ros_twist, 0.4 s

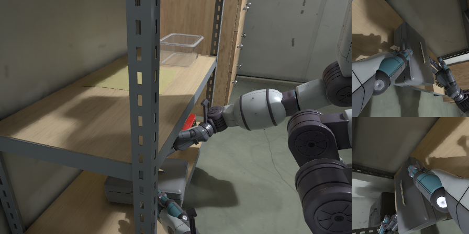R 532 -205 226, -8 100 -5, 86 4 -51, 37, tips 72 128 92, 37 177 119, 6 192 122. L 451 -59 199, -22 -97 -11, -89 15 44, 35, tips 72 -128 92, 38 -177 119, 6 -190 126. Camera 359 517 757, 22 -86 -45, -96 -27 4

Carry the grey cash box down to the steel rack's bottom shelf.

right_twist: {linear: {x: 0.064, y: -0.024, z: -0.032}, angular: {x: -0.01, y: -0.02, z: 0.00}}
right_gripper: {position: 0.022}
right_thumb: {thumb_x: 0.000, thumb_y: 0.000, thumb_z: 0.000}
right_index: {index_x: 0.003, index_y: -0.003, index_z: 0.000}
right_middle: {middle_x: 0.000, middle_y: 0.000, middle_z: 0.000}
left_twist: {linear: {x: 0.058, y: -0.031, z: -0.030}, angular: {x: 0.00, y: -0.01, z: 0.02}}
left_gripper: {position: 0.021}
left_thumb: {thumb_x: 0.000, thumb_y: 0.000, thumb_z: 0.000}
left_index: {index_x: 0.000, index_y: 0.000, index_z: 0.000}
left_middle: {middle_x: 0.000, middle_y: 0.000, middle_z: 0.000}
